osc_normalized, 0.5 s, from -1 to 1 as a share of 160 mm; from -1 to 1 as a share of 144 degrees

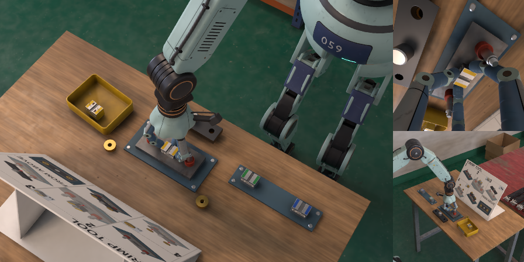R 495 -196 35, 4 1 -100, 100 -3 4, 25, tips 0 -6 145, 25 13 146, -24 13 146. Base. Camera 996 180 1191, -42 -26 -87, -54 84 1

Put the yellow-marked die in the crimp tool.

[0.000, 0.000, 0.000, 0.000, 0.000, 0.000, 0.32, 0.000, -0.121, 0.008, 0.014, 0.014, 0.008, -0.057, 0.039, 0.008, 0.000, 0.000, 0.000]
